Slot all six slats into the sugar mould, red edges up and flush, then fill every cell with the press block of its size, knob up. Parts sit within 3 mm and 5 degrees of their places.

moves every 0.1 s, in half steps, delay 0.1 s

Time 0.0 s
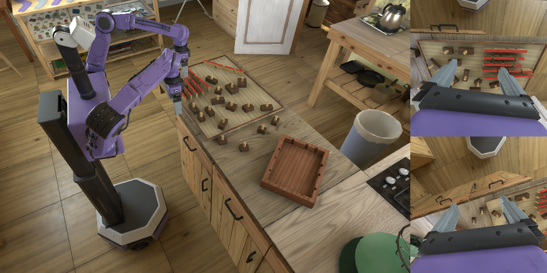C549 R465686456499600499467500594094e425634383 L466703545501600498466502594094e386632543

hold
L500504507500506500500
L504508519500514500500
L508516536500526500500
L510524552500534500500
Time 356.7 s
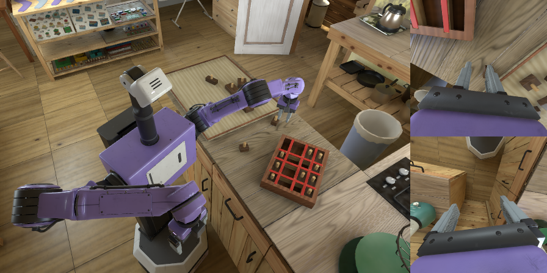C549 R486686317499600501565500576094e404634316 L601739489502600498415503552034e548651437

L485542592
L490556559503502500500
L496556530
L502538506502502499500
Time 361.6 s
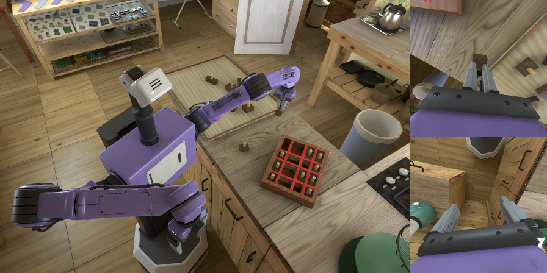C549 R486686318499600501565500576094e404634316 L600734502503600499416503554013e549652446

L528494374500498503500e486496422
L530500370500496503500e486502422
L529500369498496501500e484504426
L529500369e481504432
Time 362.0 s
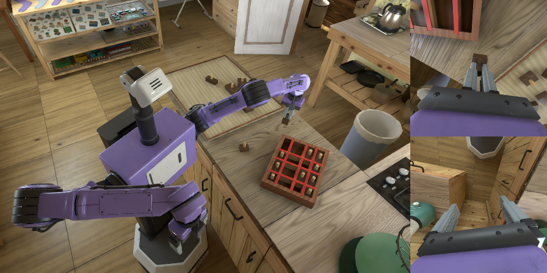C549 R486686317499600501565500576094e404634316 L605732481502600499415502552013e546650433

L530500370499498498500
L532500369500496500500
L533500371
L532498369
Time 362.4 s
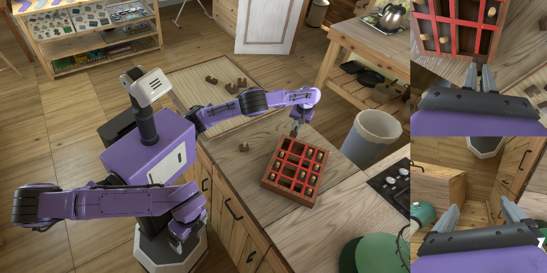C549 R486686318499600501565500576094e404634316 L610732458502600499414502550013e542651422

L533498371497498500500e490518455
L532498372497496500500
L531510378
L528526387
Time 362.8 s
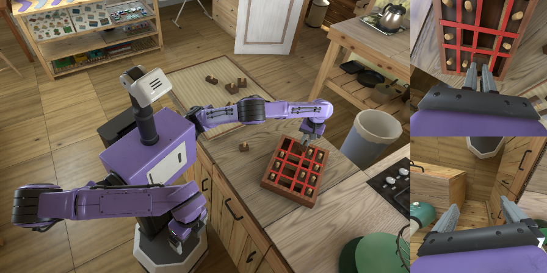C549 R486686317499600501565500576094e404634316 L616732436502600499413502549013e540654414

L518542421
L510548459
L502536489
L500518500
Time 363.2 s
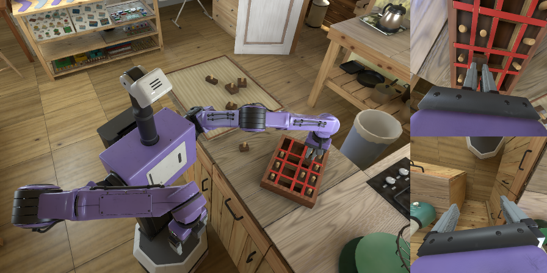C549 R486686317499600501565500576094e404634316 L619739423502600499413502548013e541658409

hold
hold
hold
hold
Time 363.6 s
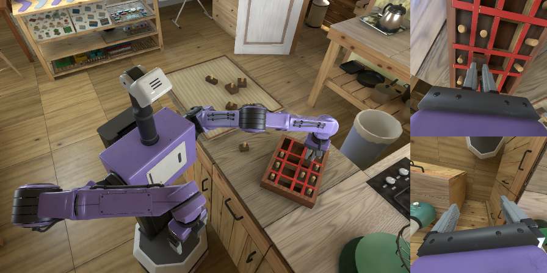C549 R486686317499600501565500576094e404634316 L619740423502600498413503548013e542659409

hold
hold
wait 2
L500502500
L501504502
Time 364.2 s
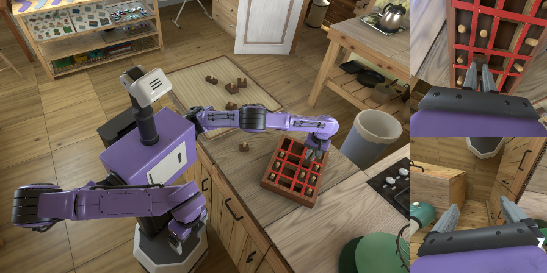C549 R486686317499600501565500576094e404634316 L619740423502600498413503548013e542659409

L501508502
L501510502
L501512502
L501512502500498500500
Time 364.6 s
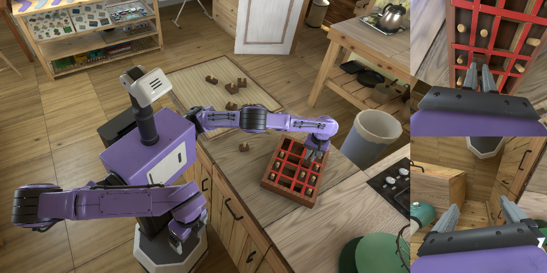C549 R486686317499600501565500576094e404634316 L619742423502600499413503549013e542660409

L501512502
L501512502e503510493
L501512502
L500512503
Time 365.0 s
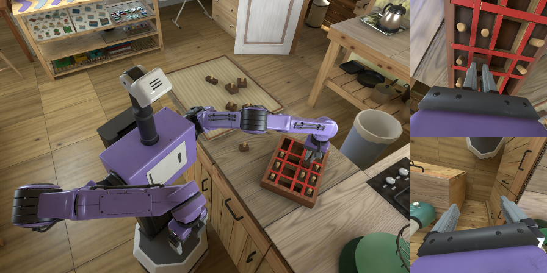C549 R486686317499600501565500576094e404634316 L619744424502600498412503548013e543661409

L500510500
hold
L501508502
hold
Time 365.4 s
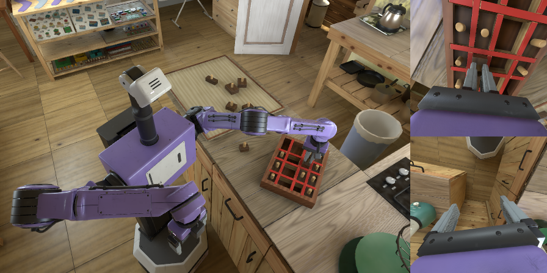C549 R486686317499600501565500576094e404634316 L619745424502600499412503548013e543662408

hold
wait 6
L500504503
L500508503
L500514503
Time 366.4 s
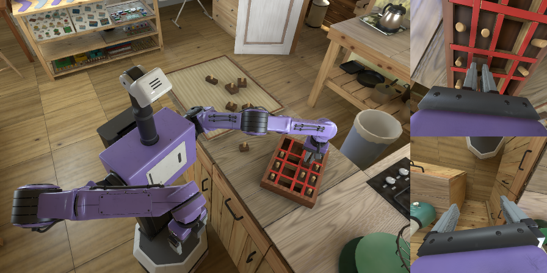C549 R486686317499600501565500576094e404634316 L619746424502600498412503548013e544662409

L500518503
L501520502
L498522501
L500522500
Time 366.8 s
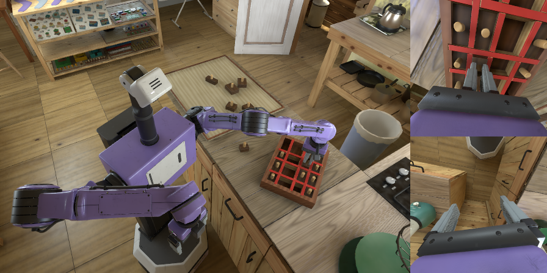C549 R486686317499600501565500576094e404634316 L619748424502600498412503548013e544663408

L500522500
L502518499
L500514500
hold
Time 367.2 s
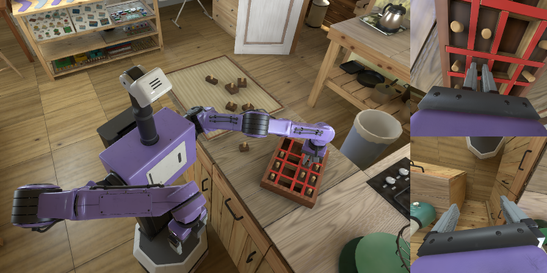C549 R486686317499600501565500576094e404634316 L619752424502600499412502548013e545665408

hold
hold
L501500502500500500520
hold
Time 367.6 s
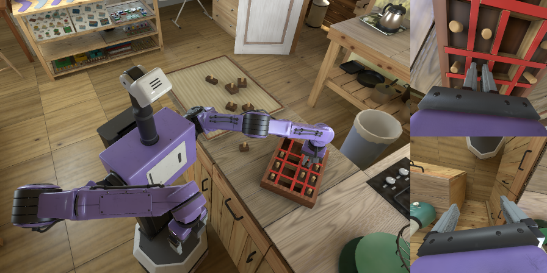C549 R486686317499600501565500576094e404634316 L619753424502600498412503548013e545665408

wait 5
L499500498
hold
hold
L499472498
